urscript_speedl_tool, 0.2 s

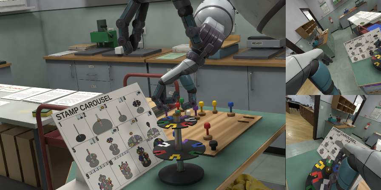R 69 372 1209, -3 97 -24, -99 0 12, 22, tips 24 28 134, 25 87 135, 9 55 92. L 31 102 816, 0 100 0, 93 0 -37, 119, tips 21 14 152, 30 -130 154, 6 -130 154. Base. Camera 590, -2 25 97, 100 10 0

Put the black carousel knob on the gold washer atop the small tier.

speedl(in_tool([-0.086, -0.001, -0.081, 0.00, 0.00, 0.00]), a=5) # right
rq_move(209) # right
set_thumb([0.000, 0.000, 0.000]) # right
set_index([0.000, 0.000, 0.000]) # right
set_middle([0.000, 0.000, 0.000]) # right
speedl(in_tool([0.000, 0.000, 0.000, 0.00, 0.00, 0.00]), a=5) # left
rq_move(0) # left
set_thumb([0.000, 0.000, 0.000]) # left
set_index([0.000, 0.000, 0.000]) # left
set_middle([0.000, 0.000, 0.000]) # left
set_base([0.000, 0.000, 0.00])
